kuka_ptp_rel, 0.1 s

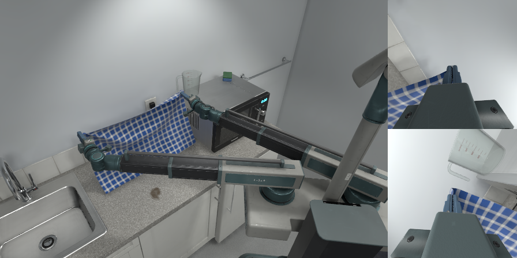R joints -60 194 198 -84 -20 155, 632 669 1297, 77 64 -4, 18 -28 -94, 2. L joints 92 181 183 87 -47 -12, 197 1103 1297, 71 70 -3, 19 -15 97, 2. Torso joints 819. Camera -704 448 2107, 78 9 -62, 12 -99 0

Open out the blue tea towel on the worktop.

R: PTP_REL {A1 0.02, A2 -0.4, A3 -0.4, A4 -0.26, A5 0.03, A6 0.24}
R: GRIP(1.0)
L: PTP_REL {A1 0.00, A2 -0.2, A3 -0.2, A4 0.15, A5 0.00, A6 -0.10}
L: GRIP(4.9)
SET_torso({t1 9.9})
